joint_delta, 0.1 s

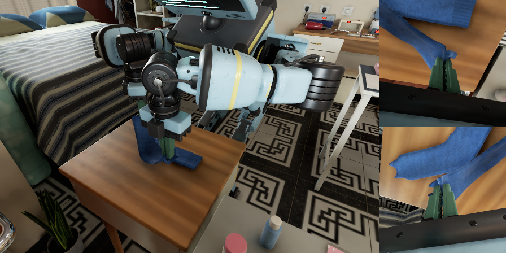R joints 131 12 -80 90 -85 101 -57, 509 -5 253, 0 0 -100, 71 71 0, 4. L joints 139 33 -94 86 101 -94 61, 584 180 252, 0 0 -100, -14 99 0, 3. Torso joints 255. Base. Camera 858 478 620, -63 -52 -58, -64 77 1

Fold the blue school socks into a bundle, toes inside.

R497524505553507501523502 L501512505551502502547497
